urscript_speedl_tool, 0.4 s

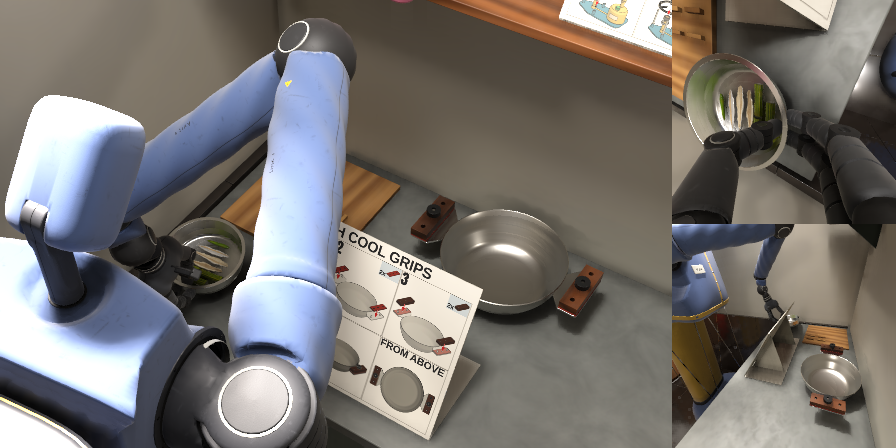R -313 1483 1230, 17 90 40, -37 44 -82, 0, tips 0 -12 175, 15 9 177, -15 8 178. Base. Camera 1549, -1 73 68, 100 1 0

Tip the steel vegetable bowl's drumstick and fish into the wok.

speedl(in_tool([0.000, -0.008, -0.009, 0.00, 0.00, 0.00]), a=5)
rq_move(255)
set_thumb([0.000, 0.000, 0.000])
set_index([0.000, 0.000, 0.000])
set_middle([0.000, 0.000, 0.000])
set_base([0.000, 0.000, 0.000])
